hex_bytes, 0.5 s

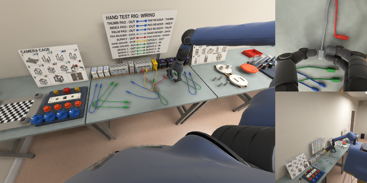R 321 602 615, 0 100 0, -43 0 90, 22, tips 0 -23 159, 15 22 160, -15 22 160. Base. Head -12 52. Camera 615, 0 79 61, 100 0 0

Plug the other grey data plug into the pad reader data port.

80980787B800800800DA4800800800800800800800800800800800800800800
